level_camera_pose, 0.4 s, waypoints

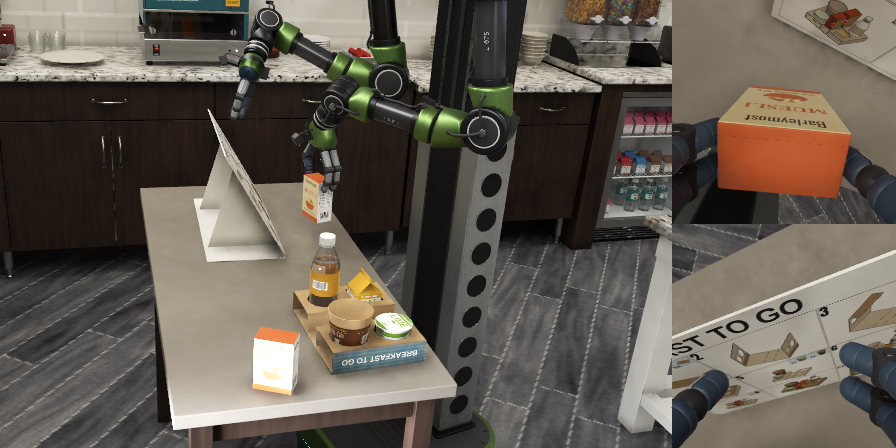R -220 510 1932, -27 95 -15, 0 16 99, 68, tips 0 -43 146, 12 42 146, -12 42 146. L -2 629 1793, 0 100 0, -56 0 83, 65, tips 0 40 145, 12 -42 147, -12 -42 147. Base. Camera 811, 2 38 92, 100 -6 0
R445627733473595485500516599068t500500500i500500500m500500500 L500657698500600500444500583065t500500500i500500500m500500500 B500500500

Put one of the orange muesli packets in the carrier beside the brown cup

R445627733473595485500515599069m500501500 L505641658500600500410500544050t500480496i500518498m500518498
